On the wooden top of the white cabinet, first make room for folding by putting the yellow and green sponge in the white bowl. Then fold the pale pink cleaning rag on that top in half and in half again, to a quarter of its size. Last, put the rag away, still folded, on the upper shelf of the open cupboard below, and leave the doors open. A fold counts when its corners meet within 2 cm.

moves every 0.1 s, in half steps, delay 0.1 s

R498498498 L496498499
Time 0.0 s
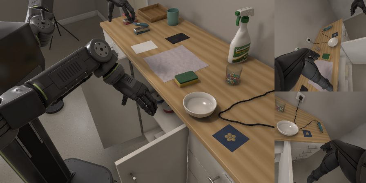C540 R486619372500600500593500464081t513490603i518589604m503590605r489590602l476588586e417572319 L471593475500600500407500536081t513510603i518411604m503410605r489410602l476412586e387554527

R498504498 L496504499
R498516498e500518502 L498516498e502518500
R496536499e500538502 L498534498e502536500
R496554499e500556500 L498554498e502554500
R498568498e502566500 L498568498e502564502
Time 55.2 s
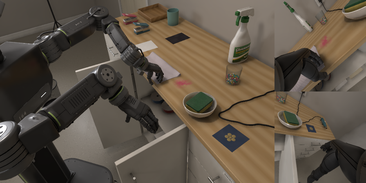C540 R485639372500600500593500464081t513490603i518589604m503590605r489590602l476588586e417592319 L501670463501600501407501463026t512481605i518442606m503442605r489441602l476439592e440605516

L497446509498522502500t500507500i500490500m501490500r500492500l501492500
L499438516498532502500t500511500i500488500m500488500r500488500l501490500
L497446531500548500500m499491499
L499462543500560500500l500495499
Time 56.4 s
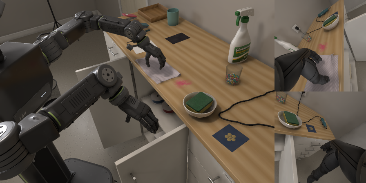C540 R486639372500600500593500464081t513490603i518589604m503590605r489590602l476588586e417592319 L502658481498600500410498543050t512492605i518429606m504429606r489429602l477427591e418612530

L503490564500578498500
L503488562498578498500
L502488557498570498500
L500488547498560498500
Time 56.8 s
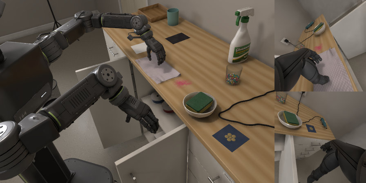C540 R486639372500600500593500464081t513490603i518589604m503590605r489590602l476588586e417592319 L503657492498600500437499578050t512492605i518429606m504429606r489429602l477427591e419611529

L499492531500542498500
hold
hold
hold
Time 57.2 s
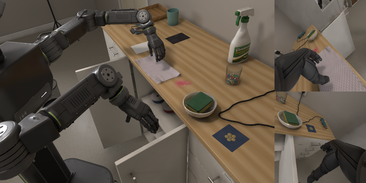C540 R486639372500600500593500464081t513490603i518589604m503590605r489590602l476588586e417592319 L503656497499600500456500590050t512492605i518429606m504429606r489429602l477427591e422610528

hold
hold
L496518499500498498500
L496538499
L496556499500496498500
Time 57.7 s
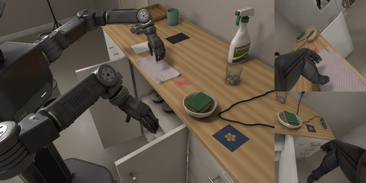C540 R486639372500600500593500464081t513490603i518589604m503590605r489590602l476588586e417592319 L503656497499600500457500590050t512492605i518429606m504429606r489429602l477427591e422610528

L496562499
L496558499
L498548498
L498532498
